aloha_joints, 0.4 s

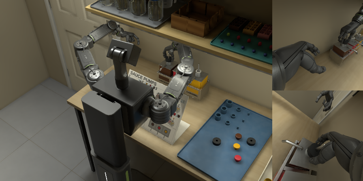R joints 91 -4 -81 37 106 -66 -39, 626 109 200, 0 0 -100, 24 97 0, 54, tips 12 6 105, 20 72 106, 5 72 105, -8 34 55, -18 33 50. L joints 99 66 -99 67 140 -63 -11, 580 359 243, -16 -62 -76, -97 26 0, 49, tips 13 -8 104, 20 -70 106, 5 -70 106, -8 -34 55, -18 -33 50. Torso joints 733. Base. Camera -767 -805 1391, 56 50 -66, 62 -78 -6
[1.736, 1.146, -1.724, 1.174, 2.435, -1.098, -0.188, 0.61, 0.013, -0.008, 0.104, 0.020, -0.070, 0.106, 0.005, -0.070, 0.106, -0.008, -0.034, 0.055, -0.018, -0.033, 0.050, 1.586, -0.074, -1.417, 0.644, 1.853, -1.152, -0.685, 0.66, 0.012, 0.006, 0.105, 0.020, 0.072, 0.106, 0.005, 0.072, 0.105, -0.008, 0.034, 0.055, -0.018, 0.033, 0.050, 0.733, 0.000, 0.000, 0.000]

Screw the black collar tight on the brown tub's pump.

[1.736, 1.145, -1.724, 1.173, 2.436, -1.098, -0.189, 0.61, 0.013, -0.008, 0.105, 0.020, -0.070, 0.106, 0.005, -0.070, 0.105, -0.008, -0.034, 0.055, -0.018, -0.032, 0.050, 1.588, -0.077, -1.417, 0.635, 1.851, -1.153, -0.690, 0.56, 0.012, 0.010, 0.105, 0.020, 0.068, 0.106, 0.005, 0.067, 0.105, -0.008, 0.033, 0.055, -0.018, 0.033, 0.050, 0.733, 0.000, 0.000, 0.000]
